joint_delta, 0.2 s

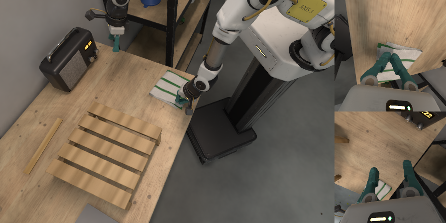R joints 5 49 4 81 -5 34 3, 601 -202 195, 26 -1 -97, -4 -100 0, 54. L joints -20 57 -4 117 140 20 -76, 422 46 42, 29 -26 -92, 65 -66 39, 0. Torso joints 860. Camera 658 425 771, -20 -42 -88, -92 38 3

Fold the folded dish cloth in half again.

R500501500499500500500500 L400480460479558419504528
